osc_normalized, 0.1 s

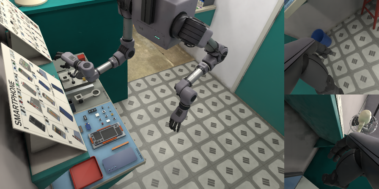R 440 -431 1028, 30 -76 -58, 12 -57 81, 38, tips 15 20 124, 23 73 125, 5 74 125, -11 40 66, -27 38 60. L 82 305 826, -33 10 -94, -94 8 34, 96, tips 15 12 123, 26 -105 124, 5 -106 125, -16 -106 122, -40 -102 103. Base. Camera 794 649 1857, -49 -47 -73, -72 69 5

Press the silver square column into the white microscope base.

[0.024, -0.004, -0.016, 0.076, 0.026, -0.067, 0.20, 0.000, 0.000, 0.000, 0.000, 0.000, 0.000, 0.000, 0.000, 0.000, 0.000, 0.000, 0.000, 0.000, 0.000, 0.000, 0.000, 0.000, 0.000, 0.000, 0.000, 0.000, -1.00, 0.000, 0.000, 0.000, 0.000, 0.000, 0.000, 0.000, 0.000, 0.000, 0.000, 0.000, 0.000, 0.000, 0.000, 0.000, 0.000, 0.000, 0.000]
